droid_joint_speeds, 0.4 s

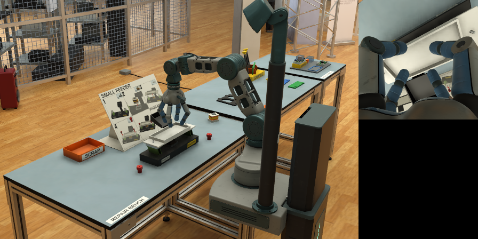R joints 76 -73 25 81 -1 74 -13, 528 -179 169, 0 0 -100, 98 20 0, 60, tips 0 -39 157, 40 0 157, 0 39 157, -39 0 158. Torso joints 592. Base. Camera -512 1510 995, 47 -79 -38, -86 -51 0

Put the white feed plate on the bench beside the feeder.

[0.00, 0.00, 0.00, 0.00, 0.00, 0.00, 0.00, 0.03, 0.000, -0.126, 0.003, 0.195, 0.000, -0.037, 0.000, 0.131, 0.002, -0.190, 0.000, -0.031, 0.000, 0.000, 0.000, 0.000]
